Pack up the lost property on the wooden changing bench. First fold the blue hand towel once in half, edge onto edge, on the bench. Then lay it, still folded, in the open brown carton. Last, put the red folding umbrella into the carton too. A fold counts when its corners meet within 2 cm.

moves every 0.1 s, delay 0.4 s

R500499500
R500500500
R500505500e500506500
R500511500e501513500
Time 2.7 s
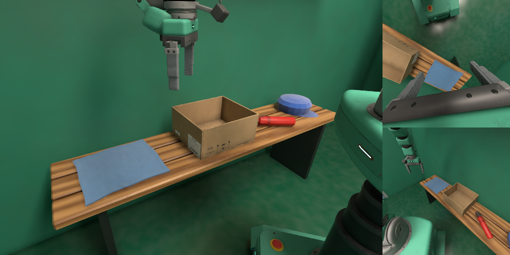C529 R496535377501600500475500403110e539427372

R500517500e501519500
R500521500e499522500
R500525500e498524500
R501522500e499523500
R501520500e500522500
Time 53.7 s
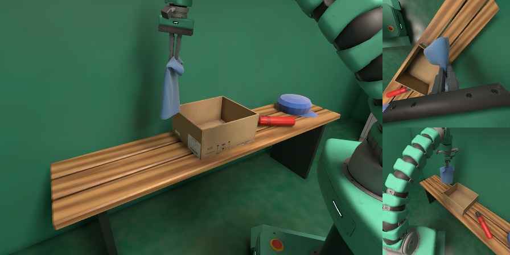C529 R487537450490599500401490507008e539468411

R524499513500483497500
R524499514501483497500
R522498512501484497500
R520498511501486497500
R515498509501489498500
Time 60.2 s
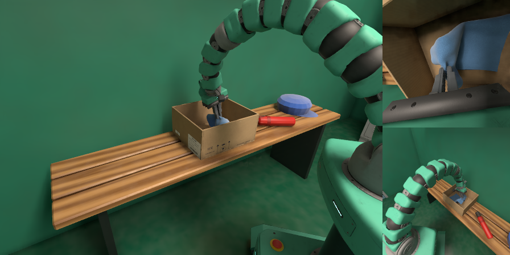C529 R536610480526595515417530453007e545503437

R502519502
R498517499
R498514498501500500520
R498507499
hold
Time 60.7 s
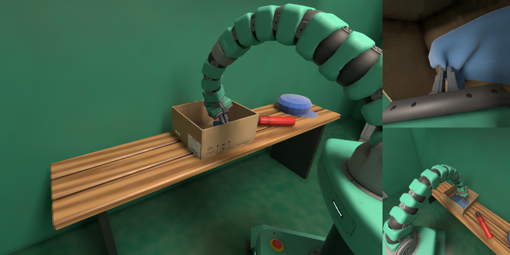C529 R545622485537591521421542455007e543514440

hold
hold
hold
R498492497498500501500
R496481496497500503504
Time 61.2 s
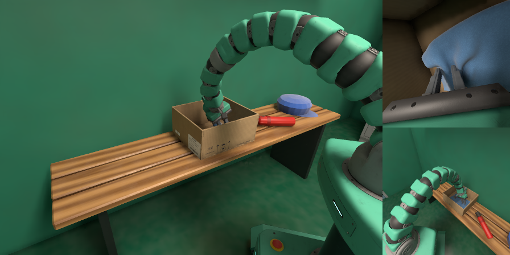C529 R544627485537590522421543456025e541519440

R494469496496500505500
R492460494495500507513
R489455492494500509500
R487452492493500512510
R487452492491500513500
R487452492491500512507
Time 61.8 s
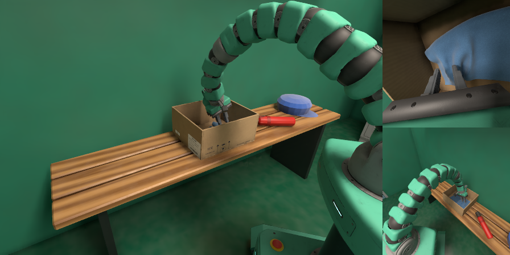C529 R542618484532593518419537454039e543512439

R488455492492500511500
R490462493493500510504
R492472494495501508500
R494481496496500505500
R497490497
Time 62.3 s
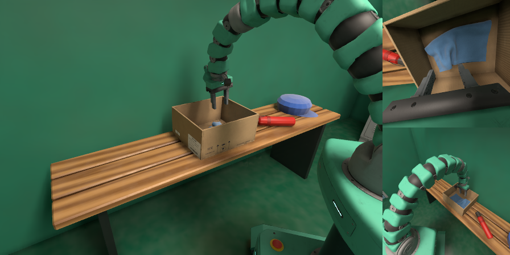C529 R535593480510599506414512451056e556492437

R500496499
hold
hold
R501499505500504501500
R502499511501508502504
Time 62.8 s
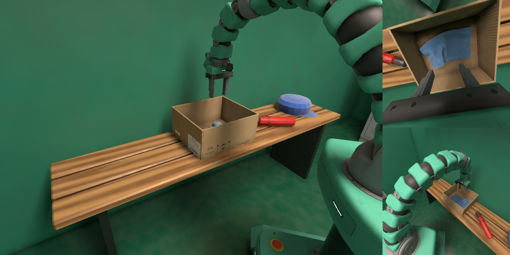C529 R531582478500600500413500450060e563484437

R503500517501512502500
R503500521501514502506
R504501523501516502500
R504500525502517503503
R504499526503518503500
R504500525502518503503
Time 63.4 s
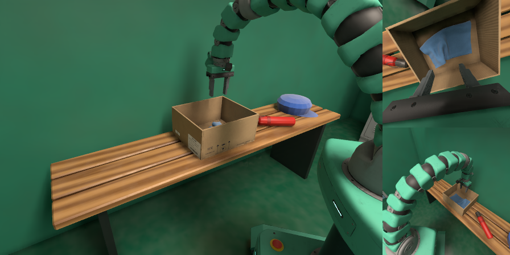C529 R532582482498600500408498460063e564486439

R503501526502517503500
R504501526502517502503
R504500525502518502500
R504500526502518503503
R505501525502518503500
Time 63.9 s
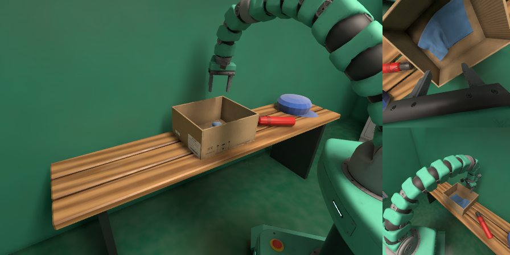C529 R535583497493600504400494495072e565493446

R504500526503518503503
R504500526502517502500
R504501526502517502503
R505501526502518503500
R505502526502518503500
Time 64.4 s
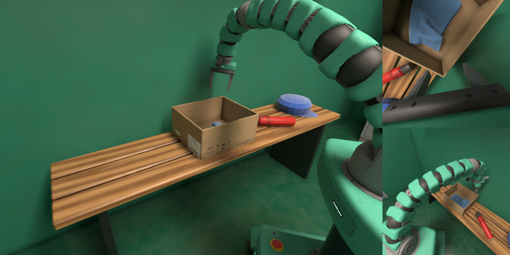C529 R537583509491599508403489524078e564499450

R505500526502518502500
R504500526502517502505
R504501524502516502500
R505502524503515502500
R499500501500501500500
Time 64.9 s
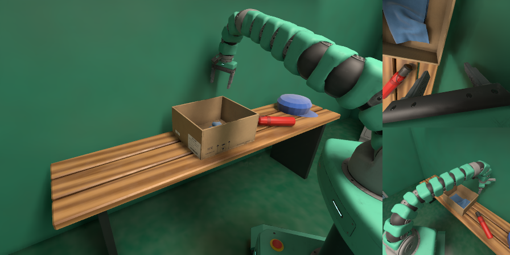C529 R540584523490599514417484554084e561512456

hold
hold
hold
R499500502500500500497
R499500501
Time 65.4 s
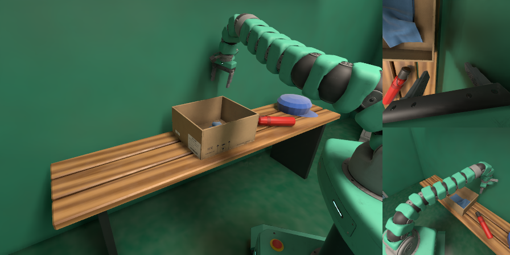C529 R540584528490598515425482564087e561519460

R499499501
R503499499500502500506
R511498497500504500500
R519498493499507499500
R528498490498511499500
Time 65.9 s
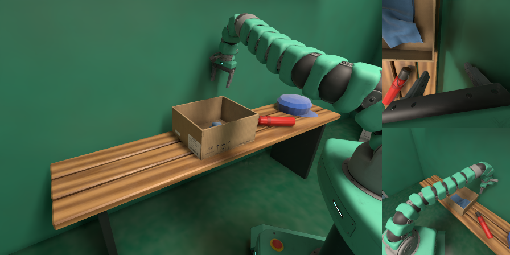C529 R540584528490598515425482564084e561519460

R536499487497514499500
R541499485496516499500
R543498484496517499500
R545498484496517499500
R544499485496516499500
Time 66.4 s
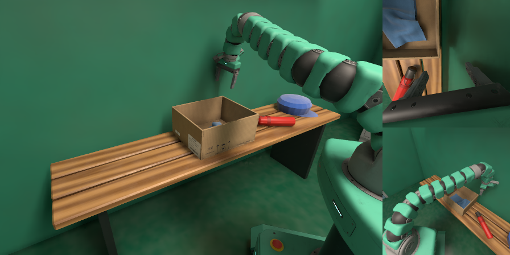C529 R547584526492599515433484572090e564515457

R544499485495517499500
R543499485495517498500e520495495
R543499484495516498500e528482496
R541498484496515499500e534476497
R539498486496515499500e535479497
